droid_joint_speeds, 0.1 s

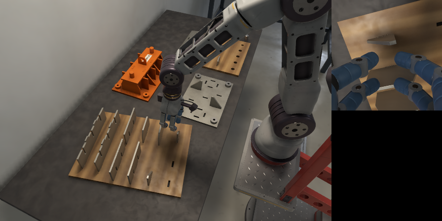R joints -17 11 127 0 42 -73, 677 115 113, 0 0 -100, 0 100 0, 18, tips 19 -17 146, 18 17 146, -18 17 146, -18 -17 146. Torso joints 380. Base. Camera 468 649 840, 26 -60 -75, -92 -40 0

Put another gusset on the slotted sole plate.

[0.01, 0.05, -0.04, 0.01, 0.00, -0.02, 0.86, 0.000, 0.000, 0.000, 0.000, 0.000, 0.000, 0.000, 0.000, 0.000, 0.000, 0.000, 0.000, 0.000, -0.004, 0.101, 0.00]
